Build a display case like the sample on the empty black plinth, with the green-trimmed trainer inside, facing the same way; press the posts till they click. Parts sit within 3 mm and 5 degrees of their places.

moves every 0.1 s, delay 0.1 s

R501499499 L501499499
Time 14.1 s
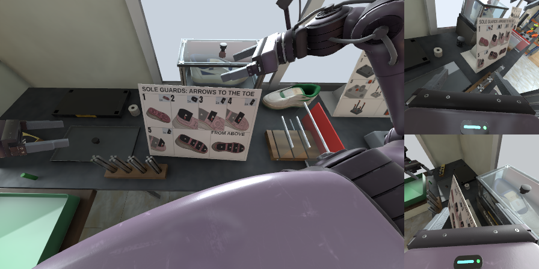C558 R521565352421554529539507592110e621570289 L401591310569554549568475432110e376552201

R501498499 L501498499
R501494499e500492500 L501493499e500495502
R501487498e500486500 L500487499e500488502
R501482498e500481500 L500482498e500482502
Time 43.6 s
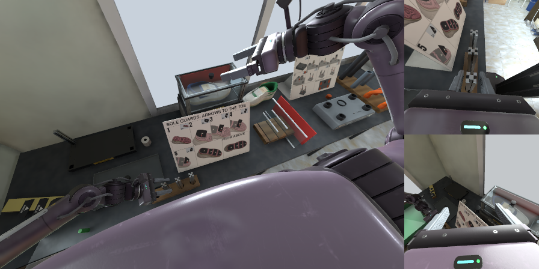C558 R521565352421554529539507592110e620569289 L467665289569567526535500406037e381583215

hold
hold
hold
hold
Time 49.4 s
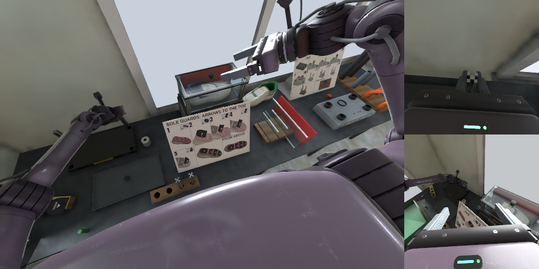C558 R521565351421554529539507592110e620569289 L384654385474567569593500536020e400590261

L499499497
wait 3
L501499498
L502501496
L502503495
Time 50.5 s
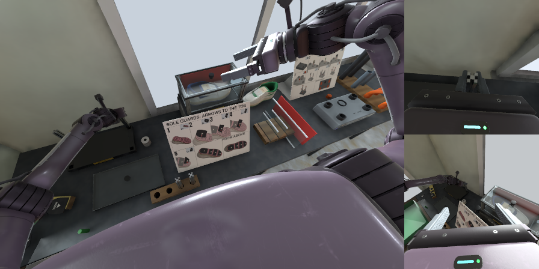C558 R521565351421554529539507592110e620569289 L385656383474567569593500536020e399591259

L501504497
L500504498
L500505498
L500505498
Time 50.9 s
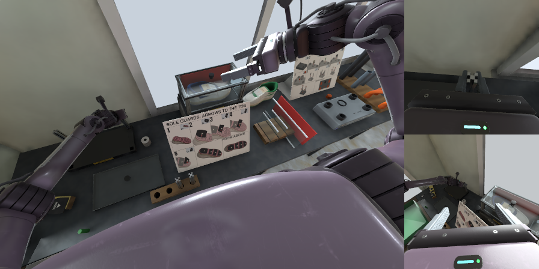C558 R521565351421554529539507592110e620569289 L386658383474567569593500536020e400592259

L500506498
L500509498
L499509499
L500505499
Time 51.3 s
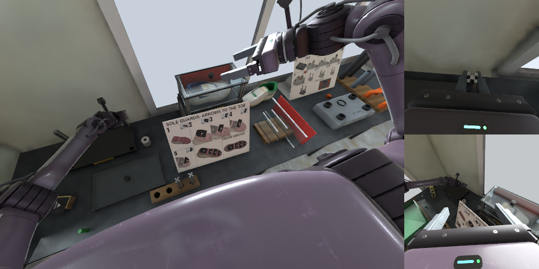C558 R521565351421554529539507592110e620569289 L385661383474567570593500536020e400592260

L500503498
L500503497
L500504497
L499505498
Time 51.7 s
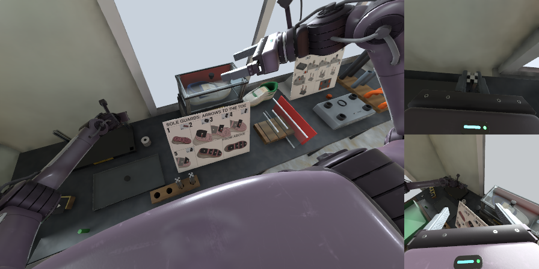C558 R521565351421554529539507592110e620570289 L386663383474567569593500536020e402593260

L499507498
L499499499
L499499498
hold
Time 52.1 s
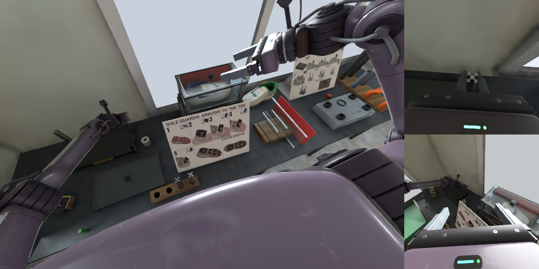C558 R521565351421554529539507592110e620569289 L385663383473567569593500536020e402593261

hold
hold
hold
L499498498
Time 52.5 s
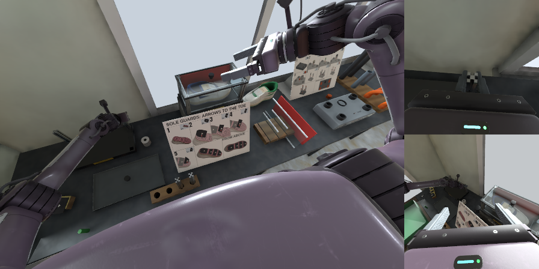C558 R521565351421554529539507592110e620569289 L386663383474567569593500536020e402593260

L499497498
hold
L499496498
hold
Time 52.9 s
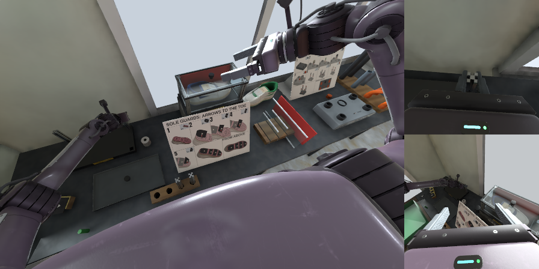C558 R521565351421554529539507592110e621569288 L386663383474567569593500536020e402593260

hold
L499498498
L499499498500500500531
L500499497
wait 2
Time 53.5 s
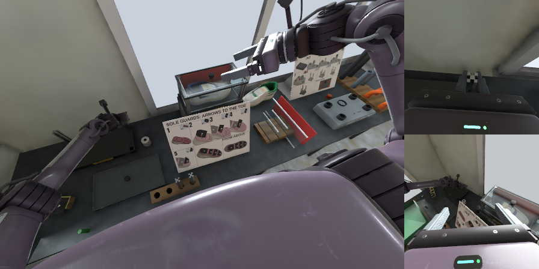C558 R521565351421554529539507592110e620570288 L386663383473567569593500536020e402593260

hold
hold
hold
hold
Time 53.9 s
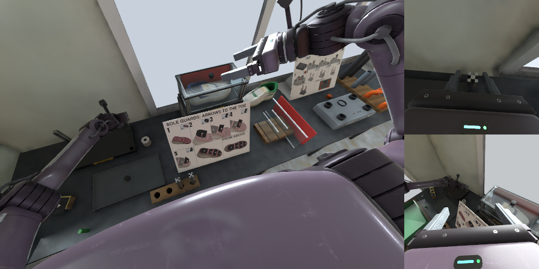C558 R521565351421554529539507592110e620570289 L386663383473567569593500536051e401593260

hold
hold
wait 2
L501487495
L502475491
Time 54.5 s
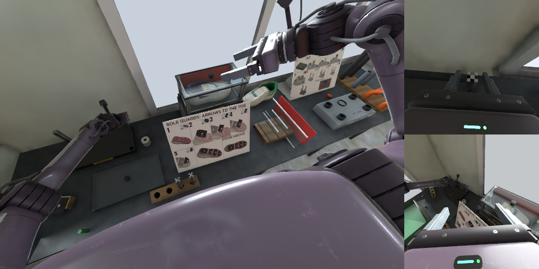C558 R521565351421554529539507592110e620569289 L386663383474567569593500536051e402593260

L503468488
L506468486500502500500
L516475483500507500500
L526485479501512500500
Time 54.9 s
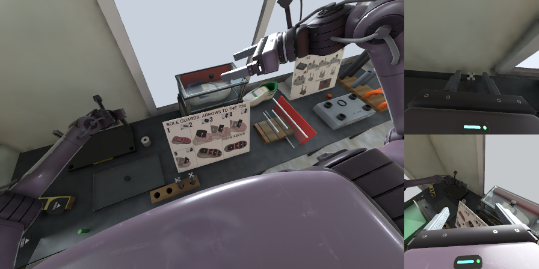C558 R521565351421554529539507592110e620570289 L388651378474567570594500535051e394590253

L534493475501516500500
L537496473501518500500
L539498472501519500500
L539500470501519500500
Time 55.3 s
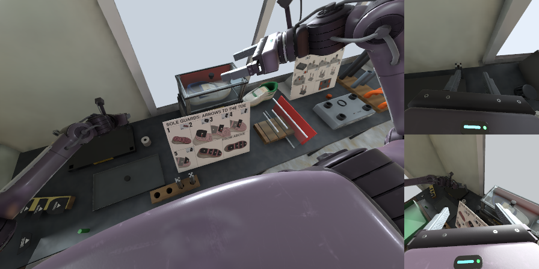C558 R521565351421554529539507592110e620569289 L402647369490566574599500513051e388589243

L539500468501519500500
L538500468501519500508
L538500467501519499500
L538500465501519499516
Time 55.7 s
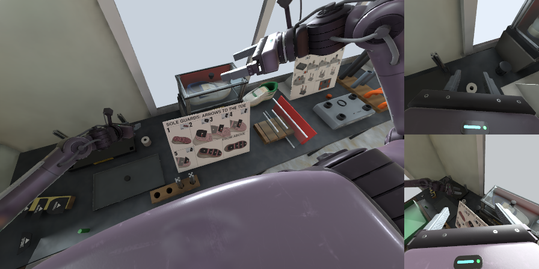C558 R521565351421554529539507592110e620569289 L419647356511565575599501485051e384586233

L538500464500519500500
L537500463500519500518
L536500462500519500500
L535500460500519500500
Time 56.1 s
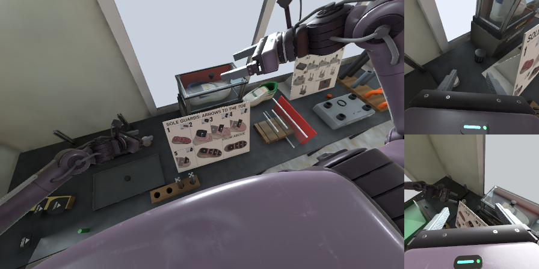C558 R521565351421554529539507592110e620569289 L436647341532564569591501458070e381583226

L535500459500519500500
L534500459499518500500
L532500458499518500500
L532501457499519500500
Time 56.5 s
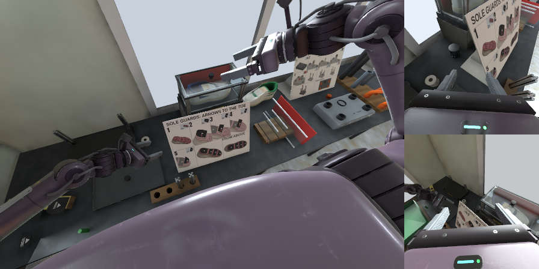C558 R521565352421554529539507592110e620569289 L451647323550565557575501434070e380580221

L531501456499519500500
L529501456499519500500
L526503458499517501500
L522504463500515501500
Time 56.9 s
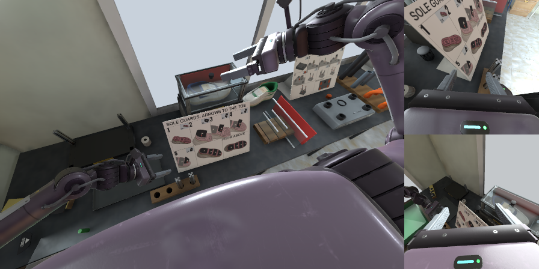C558 R521565352421554529539507592110e620569289 L465648305564566540553500416070e379579218

L516503472500512501500
L510502480499508500500
L506500488500504500500
L503500494500502500500
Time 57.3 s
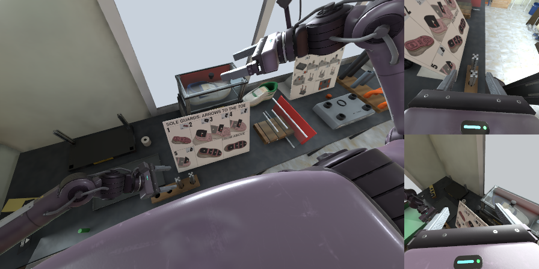C558 R521565352421554529539507592110e620569289 L472649292569567528537500407070e379579218

L501500497
hold
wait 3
L500500500
hold
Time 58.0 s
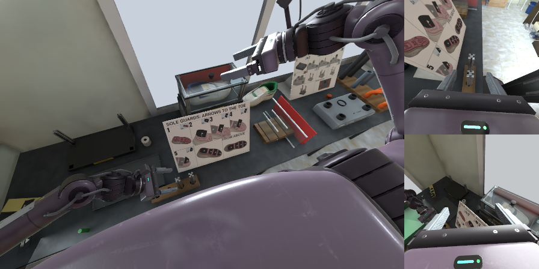C558 R521565352421554529539507592110e620569289 L473649291569567527536500407070e379579218

hold
hold
L505510502500500500479
L511520504500500500471
L514525505
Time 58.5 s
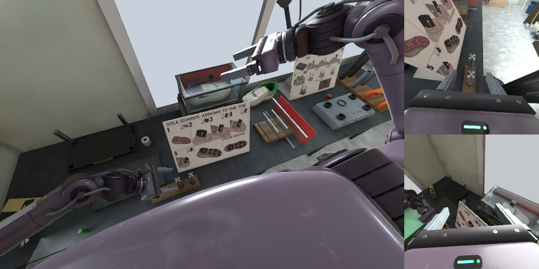C558 R521565352421554529539507592110e620569289 L474651292569567527536500407070e380581219

L512526504500500500468
L510523502
L507518501501499500481
L503511500
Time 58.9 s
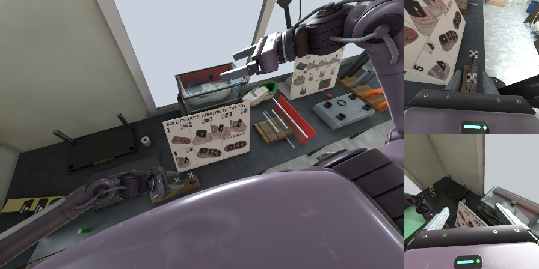C558 R521565352421554529539507592110e620569289 L480662294570567526536499407041e384589223

L501505499500500500500
L500502499
hold
hold
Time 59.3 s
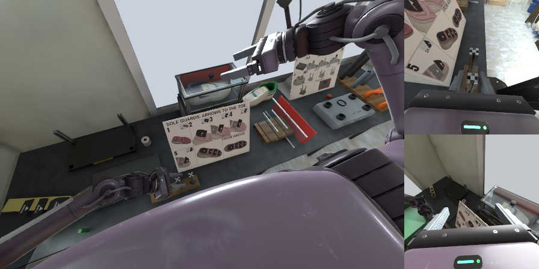C558 R521565352421554529539507592110e620569289 L481665295570567527536500407036e385591224

L500499499500500500464
hold
hold
hold
hold
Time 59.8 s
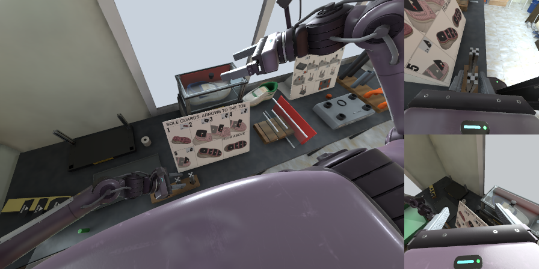C558 R521565352421554529539507592110e620569289 L481665295570567527536500407029e385591224

hold
hold
hold
L500487499
L498474499
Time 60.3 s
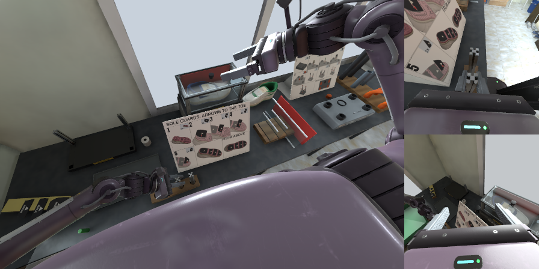C558 R521565352421554529539507592110e620569289 L481665294570567527536500407020e385591224

L493469500500498501500
L485470502500496500500
L469477505500491500500
L453484509501486500500
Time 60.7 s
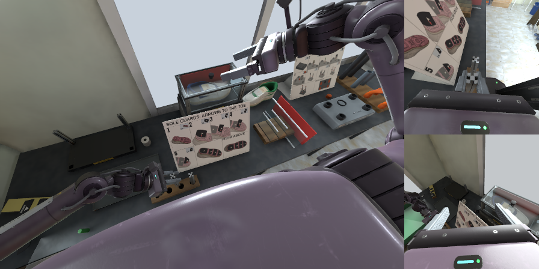C558 R521565352421554529539507592110e620569289 L476652296568567530541500409020e381585222

L446490510501484499500
L444494510500484499500
L444496511500484500500
L444498512500484500500
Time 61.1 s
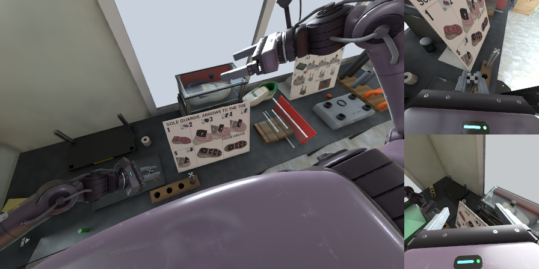C558 R521565352421554529539507592110e621569289 L452648300559567545561500421020e377572210

L444500511501483500500
L444500511501483500500
L443500510500483501500
L444499510500484500500
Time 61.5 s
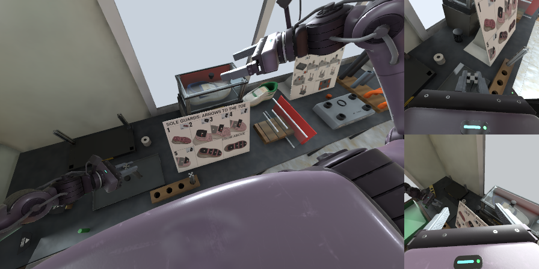C558 R521565352421554529539507592110e621569289 L427648306546567559579500439020e377563203

L444499510500484500500
L443500510500483500500
L443500510500483500500
L443501510500484501500
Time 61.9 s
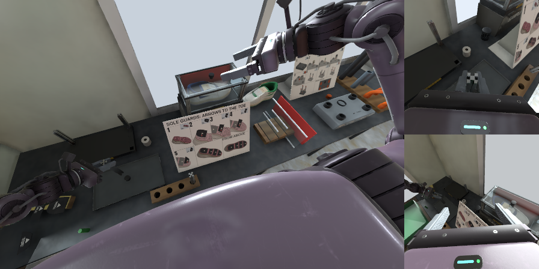C558 R521565352421554529539507592110e621569289 L402648310530567568592499461020e377559200

L443501509500484501500
L444501509501483500500
L444502509501483500500
L444503508500483501500
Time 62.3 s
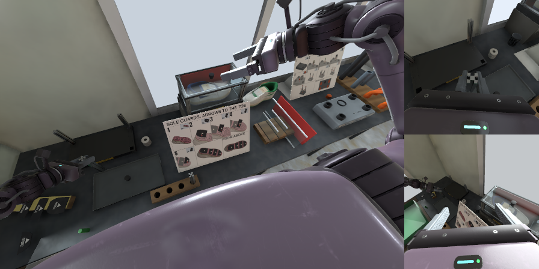C558 R521565352421554529539507592110e621569289 L377649314512567574599499485020e377559200

L444502508500483501500
L444502509500484500500
L443503508500484500500e499512516
L445504507500484500500
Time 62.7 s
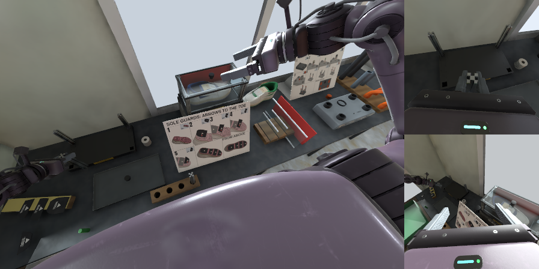C558 R521565352421554529539507592110e621569289 L351651318493567574600499509020e377564204

L449505507500484501500
L456506506500486501500
L467504504500490500500
L479502501500493500500
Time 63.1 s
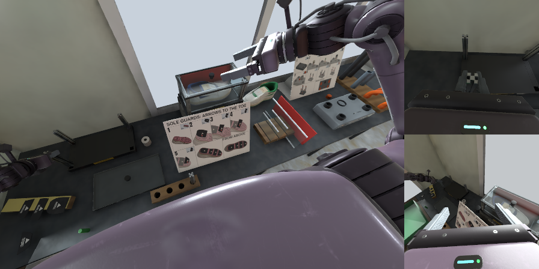C558 R521565352421554529539507592110e621569289 L330654321477567571595500531020e377570212

L489501500
L495499500500498501500
hold
hold
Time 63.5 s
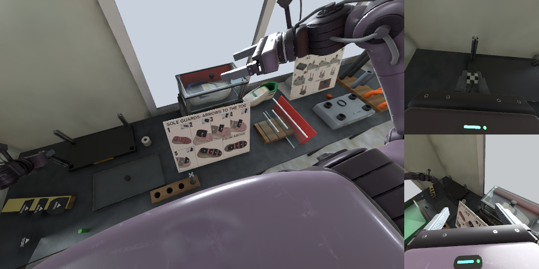C558 R521565351421554529539507592110e621569289 L325655322473567570593500536020e377572215

L501499499
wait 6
L502498499
hold
hold
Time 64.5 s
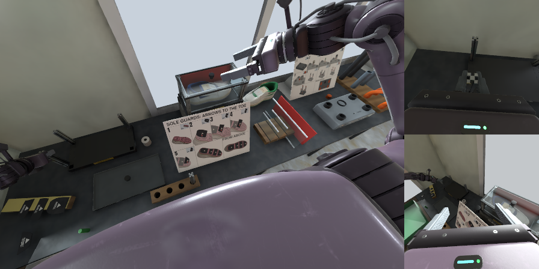C558 R521565352421554529539507592110e621569289 L325655322473567570593500536020e377572215

hold
L502500499
L503501498
L505502497
L504503496
L504503497
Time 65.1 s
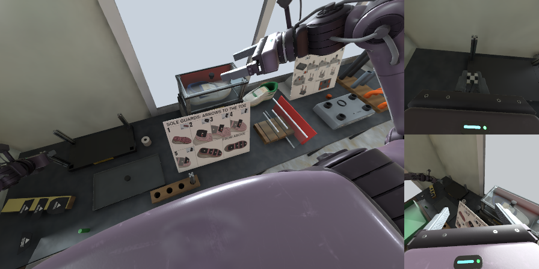C558 R521565352421554529539507592110e621569289 L326655321473567570593500536020e377572214

L503504498
L503505498
L502505498
L501504498
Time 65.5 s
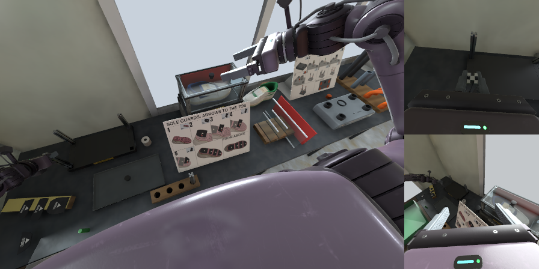C558 R521565352421554529539507592110e621569289 L327658321473567570593500536020e378573214

L501504499
L501504499
L502504499
L502504499
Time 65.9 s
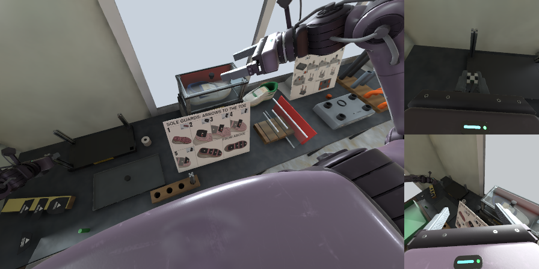C558 R521565352421554529539507592110e621569289 L327660320473567570593500536020e378575215

L502504499
L502505499
L502505499
L502504499
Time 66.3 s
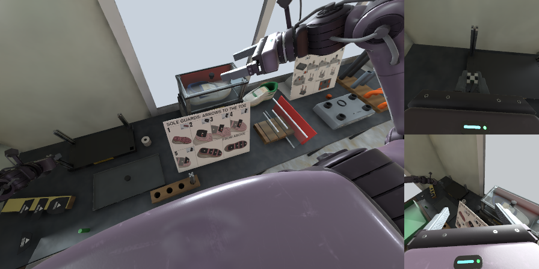C558 R521565352421554529539507592110e621569289 L327663320473566570593501536020e378576216

L502504499
L502505499
L501506499
L501499499
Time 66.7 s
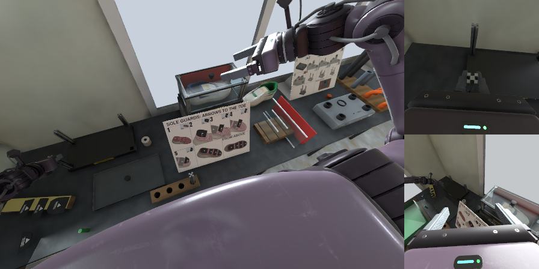C558 R521565352421554529539507592110e621569289 L327664321473566570593500536020e378577217

hold
L501499500
hold
hold
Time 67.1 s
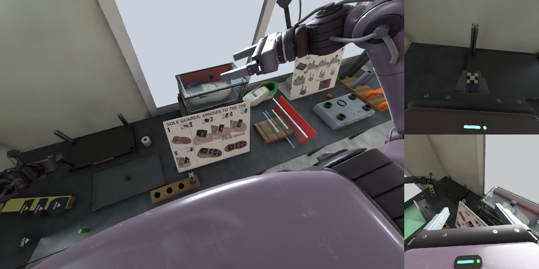C558 R521565352421554529539507592110e621569289 L327664320473567570593500536020e379577216

hold
L501498500
L502496500
hold
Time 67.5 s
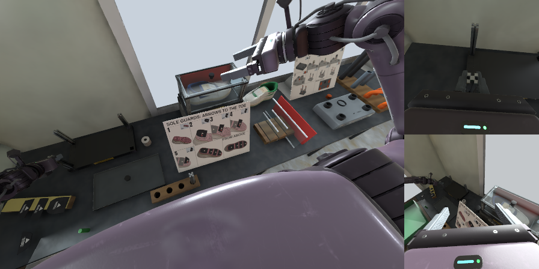C558 R521565352421554529539507592110e621569289 L327664320473567570593500536020e379577216

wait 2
L502497500
L502498500500500500531
L502499499
hold
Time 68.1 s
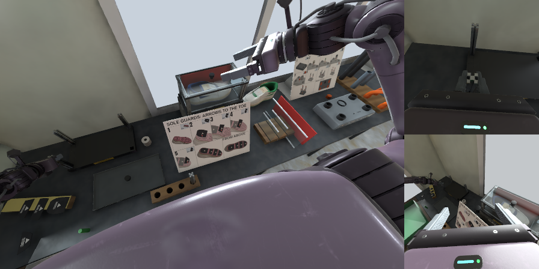C558 R521565351421554529539507592110e621569289 L327664321473567570593500536020e379577216

hold
hold
hold
hold
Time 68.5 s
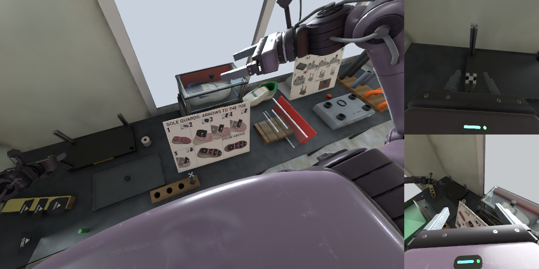C558 R521565352421554529539507592110e621569289 L327664321473567570593500536051e378577216

hold
L500499499
L501497499
L503487496
L504476492
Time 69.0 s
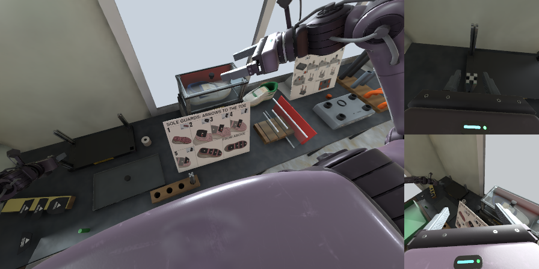C558 R521565352421554529539507592110e621569289 L327663320473567569593500536051e379576216

L504469489
L508468488500501500508
L521473491501506500500
L536481493501510500517
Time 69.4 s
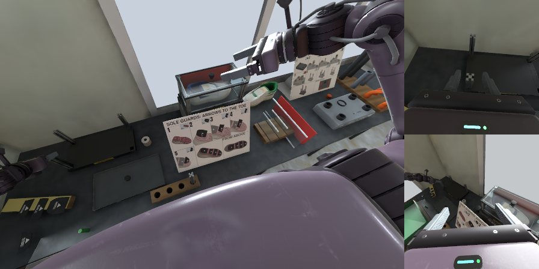C558 R521565351421554529539507592110e621569289 L330650316474566570594500534051e377568208

L548488494501513500500
L555491494500515500519
L557495494500516500500
L557498494500516500500
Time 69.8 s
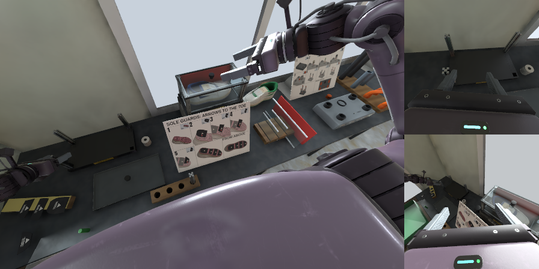C558 R521565352421554529539507592110e621569289 L351645314488566574599501515070e377559201

L557500494500516499500
L557501493500516499500
L557501493500517500500
L557501493501517500500
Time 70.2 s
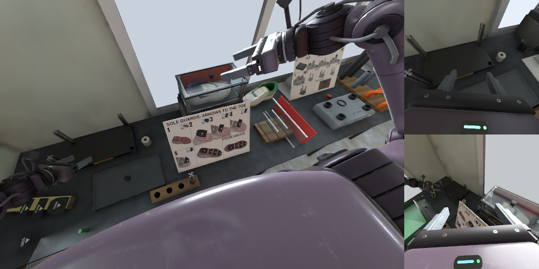C558 R521565352421554529539507592110e621569289 L376646312507566575600500491070e377556198

L558501492500516500500
L558501492500516500500
L557501492500516500500
L556501492500516500500
